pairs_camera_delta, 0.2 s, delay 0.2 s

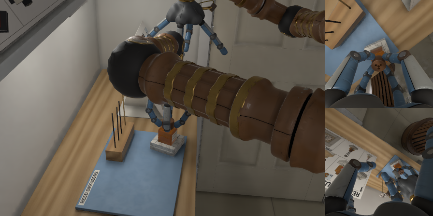R 77 -209 1260, -2 85 53, -33 49 -80, 30, tips 0 -25 179, 146 0 158, 0 24 178, -146 0 158. L 20 50 1191, -2 85 53, 10 -53 84, 37, tips 0 28 179, 29 0 179, 0 -29 178, -28 0 179. Camera 787, 2 -85 -53

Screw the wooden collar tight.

R: position x=+0 y=+0 z=+0 grip=+1 thumb thumb_x=+0 thumb_y=+0 thumb_z=+0 index index_x=+0 index_y=+0 index_z=+0 middle middle_x=+0 middle_y=+0 middle_z=+0 ring ring_x=+0 ring_y=+0 ring_z=+0 | L: position x=-1 y=+1 z=+1 rotation rx=-0.5 ry=+15.3 rz=+9.4 grip=-15 thumb thumb_x=+0 thumb_y=-6 thumb_z=-2 index index_x=-10 index_y=+1 index_z=-4 middle middle_x=+1 middle_y=+9 middle_z=-4 ring ring_x=+10 ring_y=-1 ring_z=-4
